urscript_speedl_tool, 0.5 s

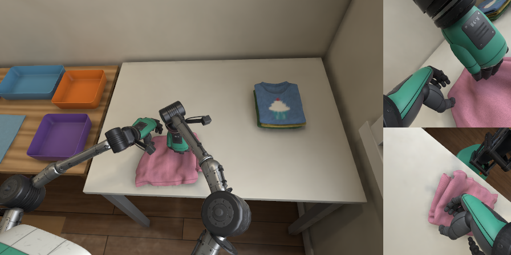R -90 800 474, 9 78 62, -10 63 -77, 37, tips 15 21 124, 21 73 125, 4 73 125, -13 73 122, -28 75 109. L -212 797 482, 6 99 13, -43 15 -89, 37, tips 15 -21 124, 21 -73 125, 4 -73 125, -13 -73 121, -28 -75 109. Base. Camera 1642, -8 84 54, 100 9 0

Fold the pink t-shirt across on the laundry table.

speedl(in_tool([0.042, -0.041, -0.056, -0.09, 0.14, 0.19]), a=5) # right
rq_move(157) # right
set_thumb([0.000, 0.000, 0.000]) # right
set_index([0.000, 0.000, 0.000]) # right
set_middle([0.000, 0.000, 0.000]) # right
set_ring([0.000, 0.000, 0.000]) # right
set_little([0.000, 0.000, 0.000]) # right
speedl(in_tool([-0.003, -0.003, -0.026, 0.00, 0.00, 0.00]), a=5) # left
rq_move(158) # left
set_thumb([0.000, 0.000, 0.000]) # left
set_index([0.000, 0.000, 0.000]) # left
set_middle([0.000, 0.000, 0.000]) # left
set_ring([0.000, 0.000, 0.000]) # left
set_little([0.000, 0.000, 0.000]) # left
set_base([0.000, 0.000, 0.000])
